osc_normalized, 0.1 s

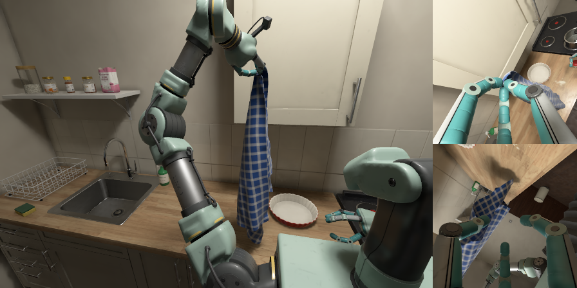R 438 -91 227, 10 94 -34, -99 10 -1, 60, tips 0 -38 147, 33 19 147, -33 19 147. L 470 204 776, 77 -40 -49, -56 -80 -23, 4, tips 0 6 147, 11 -6 147, -9 -7 147. Camera -209 175 786, 90 23 -37, 23 -97 -3

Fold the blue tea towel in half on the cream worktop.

[0.002, -0.001, -0.026, 0.014, 0.001, 0.003, 0.15, 0.000, 0.000, 0.000, 0.000, 0.000, 0.000, 0.000, 0.000, 0.000, 0.015, -0.045, 0.001, 0.025, -0.009, -0.037, 0.97, 0.000, 0.000, 0.000, 0.000, 0.000, 0.000, 0.000, 0.000, 0.000]
